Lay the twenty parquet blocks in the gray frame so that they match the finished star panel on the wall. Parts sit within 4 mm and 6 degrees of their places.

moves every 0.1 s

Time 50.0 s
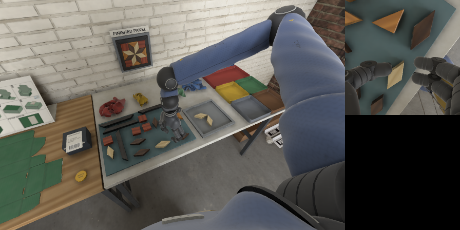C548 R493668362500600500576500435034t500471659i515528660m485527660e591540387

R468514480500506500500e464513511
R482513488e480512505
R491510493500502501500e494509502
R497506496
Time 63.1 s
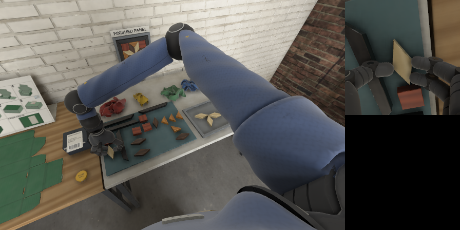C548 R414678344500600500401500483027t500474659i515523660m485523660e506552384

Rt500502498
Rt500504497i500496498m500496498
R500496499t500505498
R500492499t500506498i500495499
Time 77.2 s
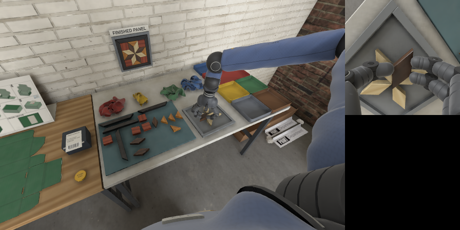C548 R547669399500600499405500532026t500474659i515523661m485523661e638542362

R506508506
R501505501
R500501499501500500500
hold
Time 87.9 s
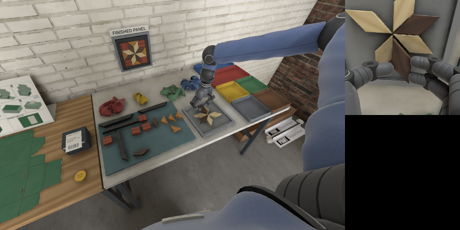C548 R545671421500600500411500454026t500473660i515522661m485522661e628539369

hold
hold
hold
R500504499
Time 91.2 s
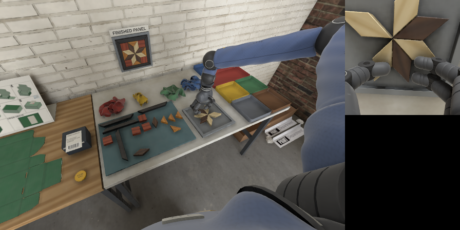C548 R547677420500600500411500454037t500468660i515528661m485527661e629542369

R499480499500499500500e502491498
R496473495500498500500t500502500e503486497
R490472490500497500500t500502499
R476480480500492500500t500502499m500500499
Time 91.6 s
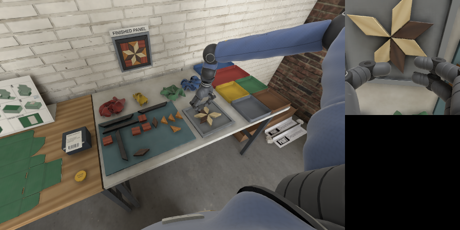C548 R543666418500600500413500450036t500469659i515528661m485527661e630537368

R463488469500487500500t500502499
R455496462500485500500e477497514
R452500458499483500500e471496517
R450500456499482500500i500500499e468498518
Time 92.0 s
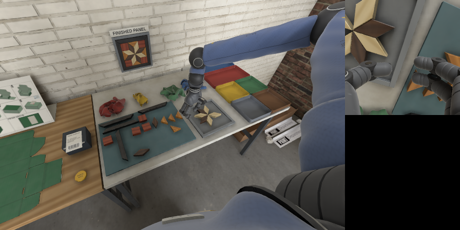C548 R524666401500600500428500431034t500471659i515528661m485527660e621535373

R450499456500482500500e466500518
R451498459500483500500e463499518
R449497459499482500500e458499519
R449498459499482500500e453500519
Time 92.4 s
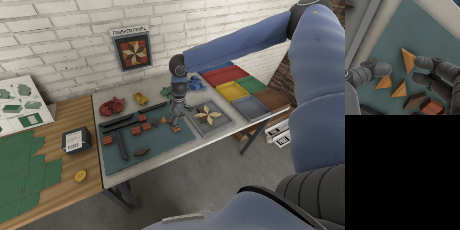C548 R503665383500600500449500414034t500471659i515528660m485527660e602534382

R448498458499483500500e450500518
R450499457500483501500e450501515
R450499456500482501500e448502513
R451498458499482500500e444502511
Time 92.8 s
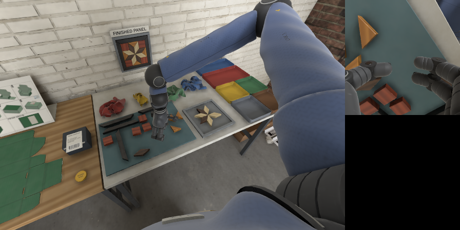C548 R481665364500600501474501403034t500471659i515528660m485527660e578533389

R451499460499483500500e441503508
R451501462500484500500e441504506
R455504464500484501500e446506503
R463509468500487501500
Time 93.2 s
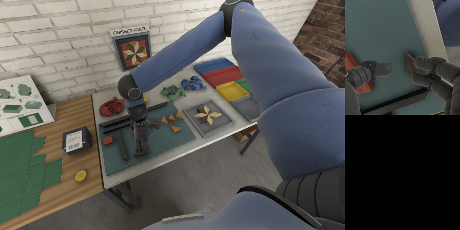C548 R462667348500600500498500400034t500471659i515528660m485527660e551534391

R473513475500491500500
R484514484499494500500
R492511492
R497507496500499501500
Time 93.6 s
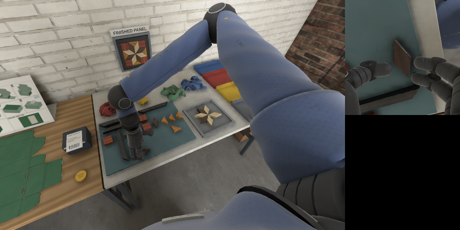C548 R456673343500600500505500400034t500471659i515528660m485527660e539539391

hold
R499500499
hold
hold
hold
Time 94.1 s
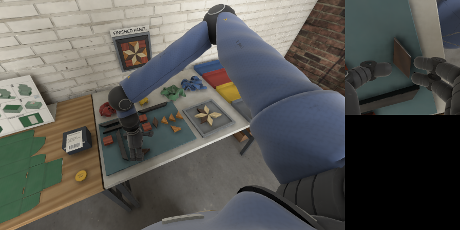C548 R455673343500600500506500400034t500471659i515528660m485527660e539540391

R499503499
R499508499
R499510498500499500500
R499508498
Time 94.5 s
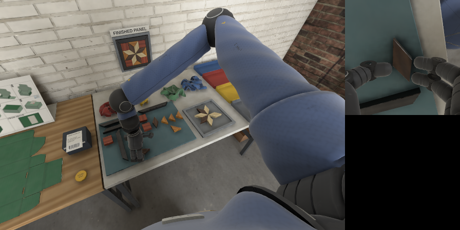C548 R455677343500600500507500400034t500471659i515528660m485527660e538543391

R499504499
R499501499
hold
Rt500504500i500496500m500496500
Rt500505500m500495500
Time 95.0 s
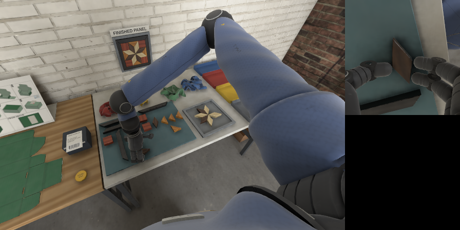C548 R455678343500600500507500400033t500471659i515528660m485527660e538544392

Ri500495500
R500499499t500499500i500495500m500499500
R500499499t500501499i500499500m500498499
R500496499t500502498i500499499m500498499
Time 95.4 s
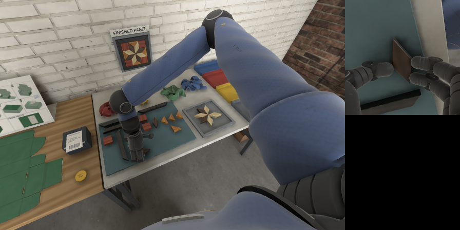C548 R455678343500600500507500400027t500473659i515523660m485523660e538544392

R500491500t500504498i500499499m500497499
R499486500i500498499
R499485499m500496499
R499487498t500504499i500497499e501490499
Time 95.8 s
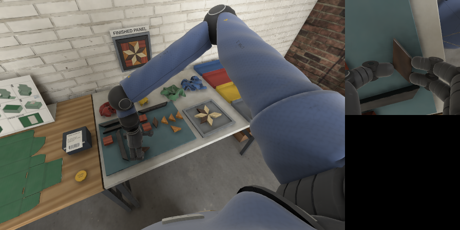C548 R455672343500600500507500400027t500474658i515524660m485523660e539541391

R500491499t500505498i500496499m500495498
R500495499
hold
Rt500507497i500495498m500494498
hold
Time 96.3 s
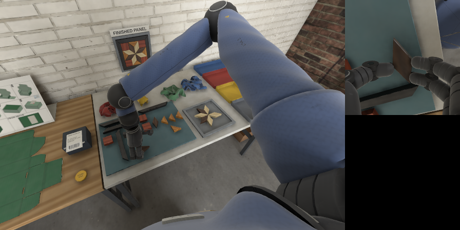C548 R455671343500600500507500400027t500474659i515524660m485523660e539538391

R500498499t500508497i500494498m500493498
R503494501
R508490506500499500500t500509496i500493497m500492496
R522488516500498500500
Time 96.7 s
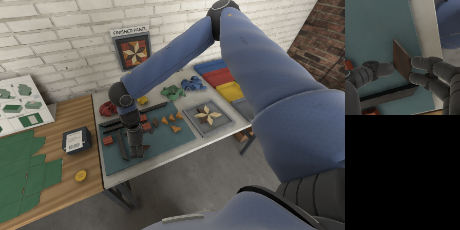C548 R457669344500600500507500400027t500474659i515523660m485523661e542537391

R536488526500496500500t500510495i500492497m500491496e551488500
R547490533500495500500e562488497
R552493534500494499500t500511494i500491496m500490495e567491495
R552495535500494499500e568495492
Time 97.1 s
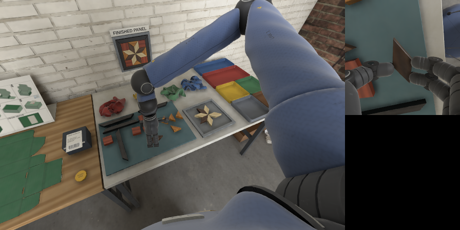C548 R476665358500600500515500401026t500474659i515523660m485523660e567532390

R552495536500495499500e564495488
R552498535500495499500t500513494i500490496m500489495e564497486
R552498534501494500500e560498483
R551499534501494500500e556499481
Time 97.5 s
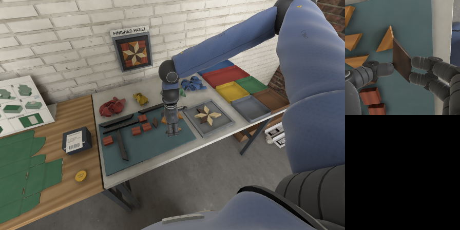C548 R499665374499600499523500403026t500474660i515523660m485523660e594530384

R551500535500495499500t500514492i500489495m500488494e552501480
R551498537501495499500e548502479
R551498537501494499500e547502478
R550499537501494500500t500516491i500488494m500487494e541502478
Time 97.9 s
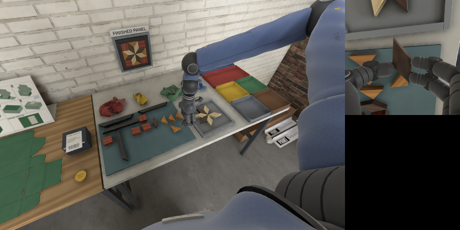C548 R521665390500600499532500405026t500474660i515523660m485523660e616530375

R550500538501495499500e539511479
R551499539501495499500e540517478
R552499537500495499500
R551500535501495499500
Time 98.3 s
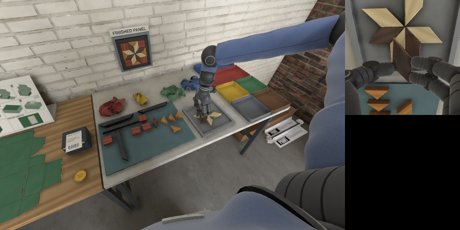C548 R543665408499600499539499408026t500474660i515523660m485523660e632534366

R548503533501495499500
R538507526501496500500e514506490
R528510519501497500500e507505495
R517511510501498499500
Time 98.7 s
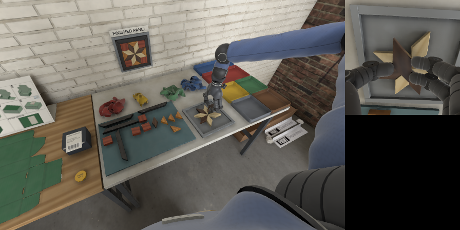C548 R561669420499600499545499411026t500474660i515523660m485523660e639536361

R507510503501499499500
R501505500
R500502498
hold
